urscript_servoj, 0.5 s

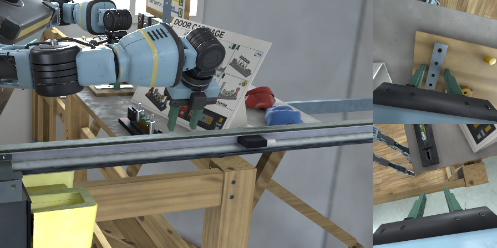R joints 124 32 -90 64 -63 95 -84, 594 -198 108, -18 33 -93, 88 48 0, 45. L joints 144 92 -114 135 92 -94 69, 326 398 28, -1 0 -100, -44 90 0, 46. Torso joints 412. Base. Camera 674 -1553 555, -5 95 -31, 99 8 8
servoj([2.1713, 0.5567, -1.5735, 1.1103, -1.1070, 1.6592, -1.4739]) # right
rq_move(150) # right
servoj([2.5219, 1.6012, -1.9941, 2.3483, 1.6132, -1.6367, 1.2126]) # left
rq_move(147) # left
set_torso([0.412])
set_base([0.000, 0.000, 0.0000])

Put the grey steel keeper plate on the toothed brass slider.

servoj([2.5136, 1.6036, -1.9979, 2.3495, 1.6039, -1.6279, 1.2111]) # left
set_base([0.000, 0.000, -0.0002])
